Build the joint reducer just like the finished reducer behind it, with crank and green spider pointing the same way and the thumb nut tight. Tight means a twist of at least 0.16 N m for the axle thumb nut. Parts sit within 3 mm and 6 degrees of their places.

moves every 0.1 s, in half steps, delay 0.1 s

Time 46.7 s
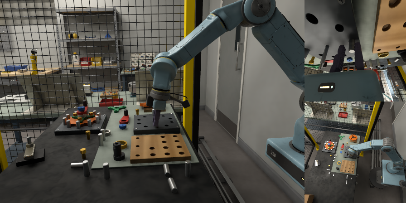C516 R501574431483598499506500400021e579481433

hold
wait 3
R500496500
R501492498
R501482498
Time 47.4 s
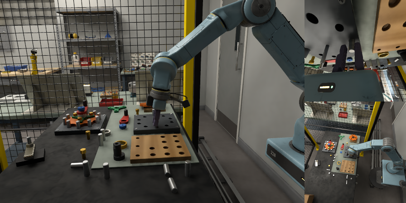C516 R501573431483598499506500400020e579480433

R499474497
R487470494
R472474488501500503500
R453486484500500506500
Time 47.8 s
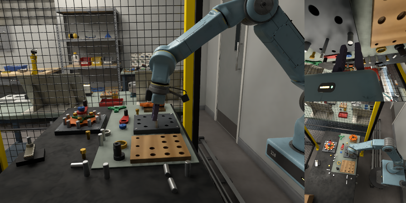C516 R498568430482598499506500400020e580480432

R438498478499500508504
R431502474499500508500
R429502471499500508500
R429502473499500508500
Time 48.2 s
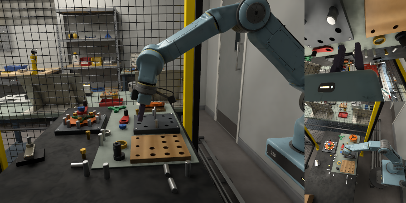C516 R484567425476597498506500400024e572488430

R428506475499500508500
R428506475499500508500
R428504475499500508500
R431504474499500508503
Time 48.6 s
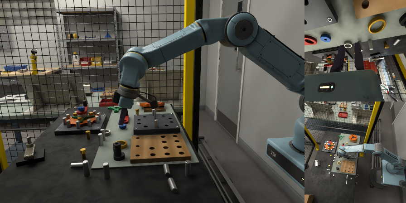C516 R468568419471596498506500400024e562500426

R434506475499500508503
R447514482499500508503
R462524487500500506495
R481528493
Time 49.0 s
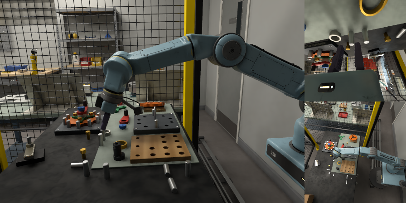C516 R457571415466594498506500400028e555513423

R494528500
R499520504
R499512502
R500506500
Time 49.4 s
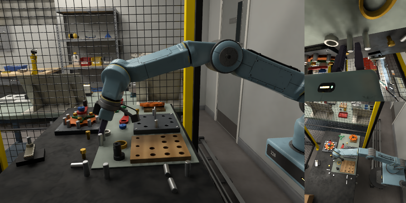C516 R456576415466594498506500400022e554515424

hold
hold
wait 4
R499500502500500500503
R499500502500500500495
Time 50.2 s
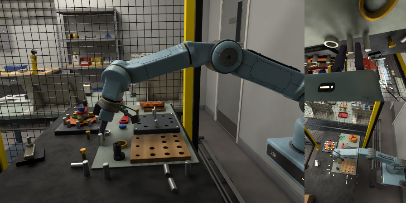C516 R456576415466594498506500400023e554515424

R501500504
R501500504
hold
R500500500500500500482
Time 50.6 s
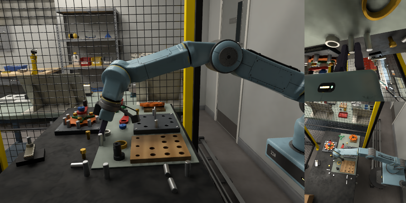C516 R456576416466594498506500400017e554515424

R500500500
hold
hold
hold
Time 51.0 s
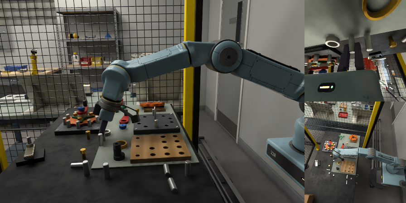C516 R456576416466594498506500400012e554515424

hold
R500496500
R500492500
R500482500
R502474501
R503464503
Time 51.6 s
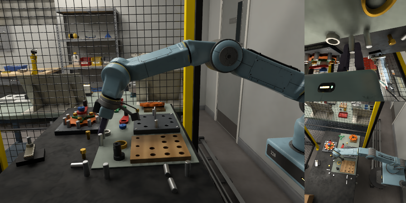C516 R456573416466594498506500400012e554514424

R507458509
R519466525
R531480545
R542492557
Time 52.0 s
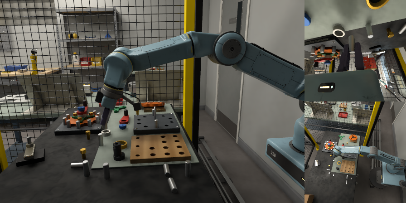C516 R460566421465594498506500400012e558506427

R547498559
R551500560
R551500560
R547500559
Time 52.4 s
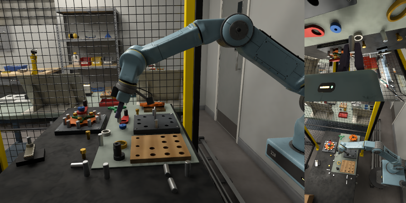C516 R471566434465594498506500400012e566494435

R547500561
R545500560
R541500554
R531504545
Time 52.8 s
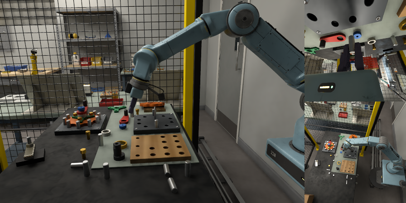C516 R480566447465594498507500400012e573487442

R526510536e514486528
R516518520
R508524507
R502522501
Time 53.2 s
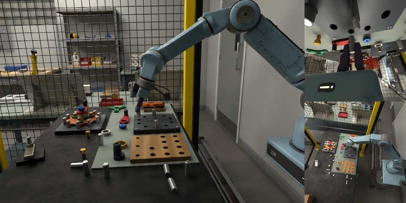C516 R484569452466594498506500400012e575486446

R499512502
hold
hold
hold
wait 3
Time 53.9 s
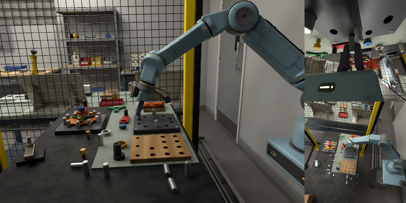C516 R484571452466594498506500400012e574486447

hold
R501500498
R499502497
hold
R498504499
R500506500
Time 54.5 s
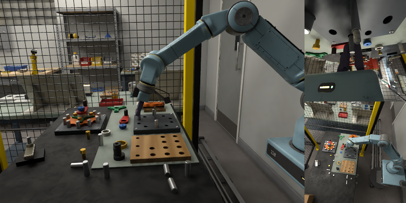C516 R484571452466594498506500400012e574487446

R500506500
R500506500
R500508500
R500510500
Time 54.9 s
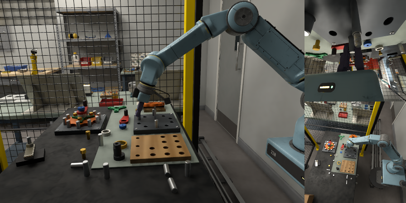C516 R484573452466594498506500400012e573487446

R500508500
R500506500
R500506500
hold
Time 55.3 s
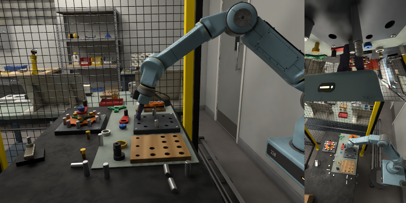C516 R484574452466594498506500400012e573488447

R500502500
hold
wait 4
R500500500500500500515
R500500500500500500508
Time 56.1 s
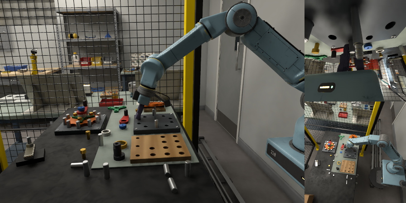C516 R484574452466594498506500400013e573488447

hold
hold
hold
hold
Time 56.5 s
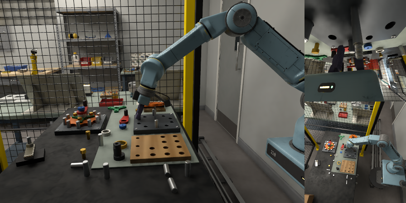C516 R484574452466594498506500400021e573488447

hold
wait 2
R501498498
R499492497
R501484498
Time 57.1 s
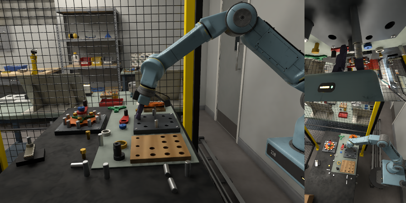C516 R484574451466594498506500400020e573487446

R501476498
R495470490
R486470478500500500504
R478482461
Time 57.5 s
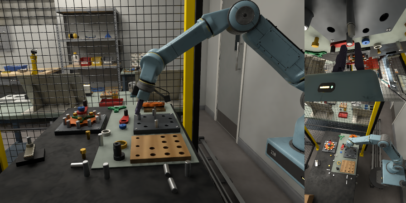C516 R483568449466594498506500400020e574486445

R470496447
R464502439
R463500436
R465500437
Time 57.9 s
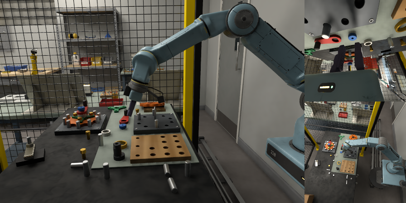C516 R475567436466594498506500400024e569490437

R465502437
R463502436
R463502434
R463502436
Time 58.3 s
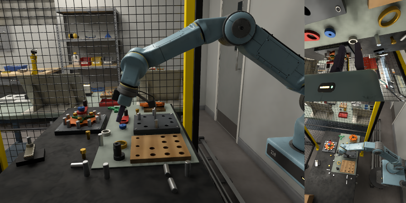C516 R468568423466594498506500400024e563497429

R462502438500500500504
R461502440
R465504441
R473514455500500500497
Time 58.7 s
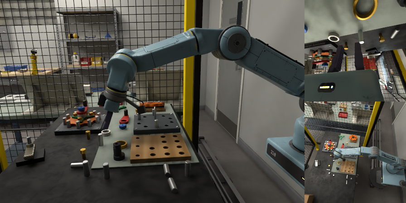C516 R460568410466594498506500400028e557509421

R481526468
R490530486
R495528496
R500520500
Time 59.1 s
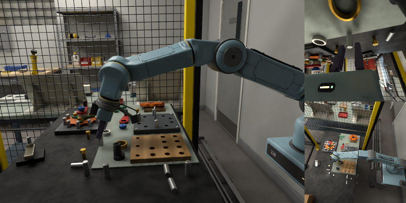C516 R457574405466594498506500400025e554515418

R500514500
hold
hold
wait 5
R500500500500500500503
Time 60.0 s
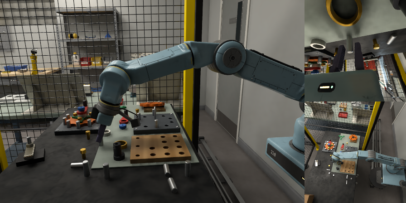C516 R457575405466594498506500400025e554515418

R499500502500500500494
R499500504
R500502506500500500490
R500502506
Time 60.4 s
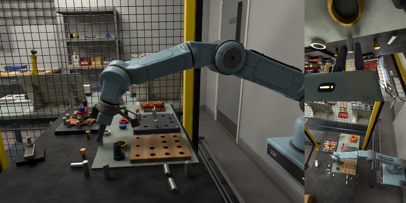C516 R457576406466594498506500400018e554515419

R499500504
hold
hold
R500500500500500500482
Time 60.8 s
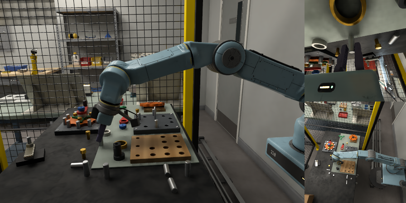C516 R457576407466594498506500400018e554516419

hold
hold
R500500500
hold
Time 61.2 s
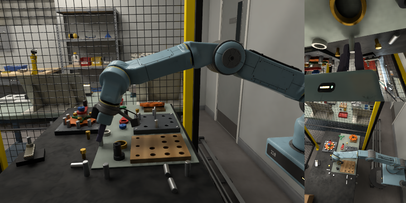C516 R457576407466594498506500400012e554516419

hold
R500496500
R500492500
R499482502
R499474502
R501464503
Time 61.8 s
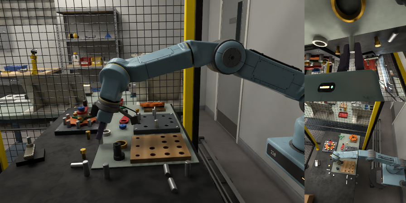C516 R456572407466594498506500400012e554515419

R508460507
R521468524
R534480541
R544490551
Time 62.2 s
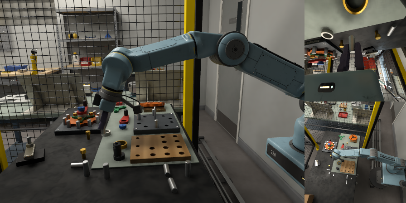C516 R461566412466594498506500400012e558506422

R549494553
R552498558
R551498562
R549500561
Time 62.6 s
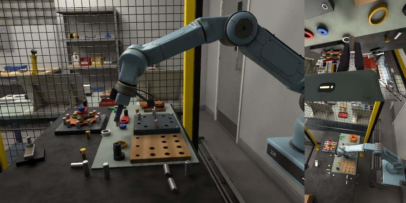C516 R471565424466594498506500400012e567493430

R549500559
R546500556
R543498553
R536504544
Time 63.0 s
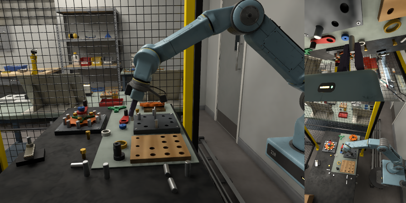C516 R481565436466594498506500400012e574485437

R526510534
R514520522
R507524511
R501520503
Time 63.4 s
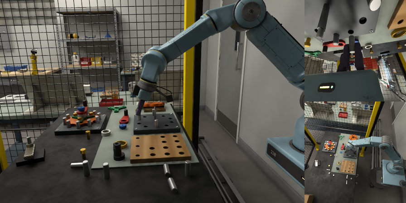C516 R485569442466594498506500400012e575484440

R500512500
hold
hold
hold
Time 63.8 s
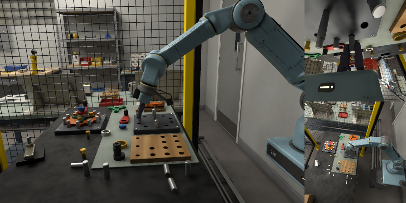C516 R485570442466594498506500400012e575485440

R498500499
hold
R500500500
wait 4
R500502500
R498504499
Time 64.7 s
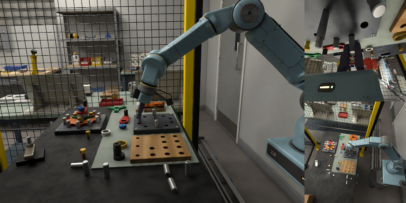C516 R485570442466594498506500400012e575485440

R498506499
R500506500
R500506500
R500506500
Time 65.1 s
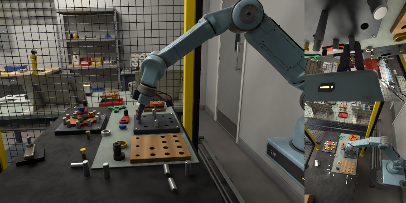C516 R485572442466594498506500400012e574485440

R500508500
R502508501
R500508500
R500506500
